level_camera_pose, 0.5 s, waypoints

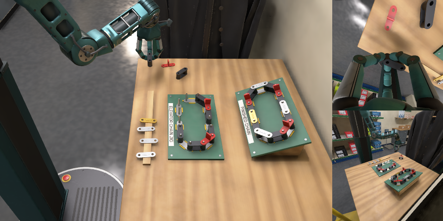R -62 675 993, 0 100 0, 4 0 -100, 13, tips 0 -15 151, 12 7 151, -13 8 151. Base. Camera 752, 0 70 71, 100 -1 0
R484669498500600500504500400013t500500500i500500500m500500500 B500500500

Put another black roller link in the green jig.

R494668476500600498503498400000t500510496i487493493m513491493
